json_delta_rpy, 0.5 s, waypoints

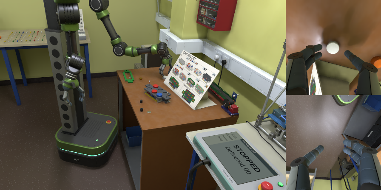R 207 -466 116, 16 0 -99, 55 83 9, 50, tips 0 -34 146, 12 33 146, -12 33 146. L 631 249 47, -2 -2 -100, 64 77 -3, 57, tips 0 38 146, 12 -36 146, -12 -37 147. Base. Camera 835 -1461 826, -19 84 -50, 97 24 4

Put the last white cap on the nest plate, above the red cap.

{"right": {"position": {"x": 0.0, "y": -0.2, "z": -0.1}, "thumb": {"thumb_x": 0.0, "thumb_y": 0.1, "thumb_z": 0.2}, "index": {"index_x": 0.0, "index_y": 0.3, "index_z": 0.0}, "middle": {"middle_x": 0.0, "middle_y": 0.3, "middle_z": 0.0}}, "left": {"position": {"x": -1.2, "y": -0.8, "z": -24.3}, "thumb": {"thumb_x": 0.0, "thumb_y": -0.1, "thumb_z": 0.1}, "index": {"index_x": 0.0, "index_y": 0.1, "index_z": 0.0}, "middle": {"middle_x": 0.0, "middle_y": 0.1, "middle_z": 0.1}}, "base": {"forward": 0.1, "left": -0.2, "turn_left": 0.0}}
